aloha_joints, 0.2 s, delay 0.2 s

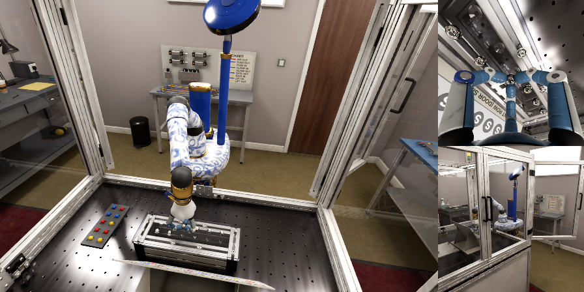R joints 6 45 21 77 -16 61 -97, 614 62 953, 1 0 -100, -41 91 0, 13, tips 0 -17 132, 14 8 132, -10 6 131. Torso joints 554. Base. Camera 1169 209 1682, -85 -5 -52, -9 100 5
[0.107, 0.783, 0.359, 1.338, -0.286, 1.066, -1.699, 0.09, 0.000, -0.017, 0.132, 0.014, 0.008, 0.132, -0.010, 0.006, 0.131, 0.554, 0.000, 0.000, 0.000]

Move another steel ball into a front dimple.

[0.111, 0.776, 0.357, 1.397, -0.289, 1.018, -1.688, 0.00, 0.000, -0.014, 0.130, 0.010, 0.006, 0.130, -0.007, 0.005, 0.130, 0.554, 0.000, 0.000, 0.000]
